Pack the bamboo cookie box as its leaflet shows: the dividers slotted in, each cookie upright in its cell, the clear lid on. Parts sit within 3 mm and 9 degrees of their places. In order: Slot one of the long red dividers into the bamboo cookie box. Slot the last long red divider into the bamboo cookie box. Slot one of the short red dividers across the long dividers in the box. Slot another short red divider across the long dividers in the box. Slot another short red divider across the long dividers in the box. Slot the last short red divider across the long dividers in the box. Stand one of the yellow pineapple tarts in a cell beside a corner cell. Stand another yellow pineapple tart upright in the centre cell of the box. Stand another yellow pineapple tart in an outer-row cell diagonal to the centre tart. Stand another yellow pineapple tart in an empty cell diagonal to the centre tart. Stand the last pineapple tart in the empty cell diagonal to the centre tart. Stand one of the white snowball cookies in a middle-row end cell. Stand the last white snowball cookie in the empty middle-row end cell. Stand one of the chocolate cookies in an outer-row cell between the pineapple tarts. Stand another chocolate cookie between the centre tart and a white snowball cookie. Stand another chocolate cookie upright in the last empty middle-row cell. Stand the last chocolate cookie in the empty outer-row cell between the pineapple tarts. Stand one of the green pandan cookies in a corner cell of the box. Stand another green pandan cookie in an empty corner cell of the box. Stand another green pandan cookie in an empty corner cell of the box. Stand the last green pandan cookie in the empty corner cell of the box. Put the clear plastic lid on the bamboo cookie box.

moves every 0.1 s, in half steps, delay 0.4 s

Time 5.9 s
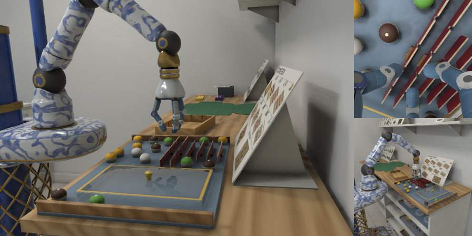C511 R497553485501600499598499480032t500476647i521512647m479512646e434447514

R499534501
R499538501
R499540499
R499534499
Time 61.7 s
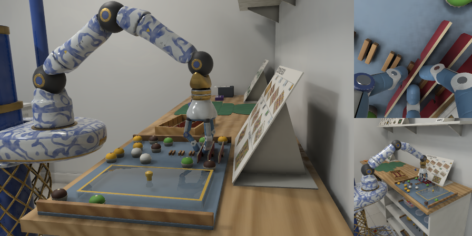C511 R520568480501600498598499478015t500486647i514508647m486509646e453467507

Ri494496499m505497500
Rm505496500
R497500500t500509496i493495495m507496495
Rt500519490i482489486m517489486
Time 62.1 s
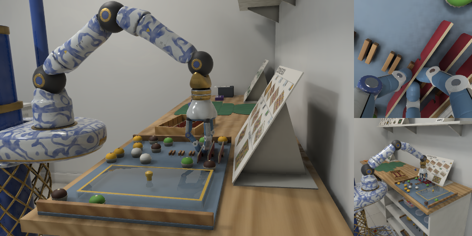C511 R520568480501600498598499478006t500491648i510507648m489507647e453467507

R497500500t500527483i473483475m527484475
Rt500527482i471481473m529482473
Rm528483475
R500498500t500526483
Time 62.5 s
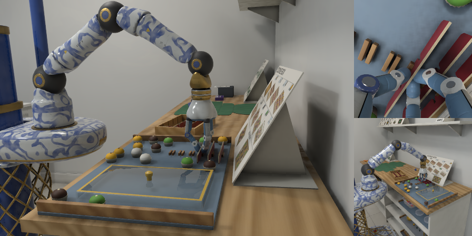C511 R520569480501600498598499478001t500490647i506505647m493505647e453467507

hold
hold
hold
R500494500
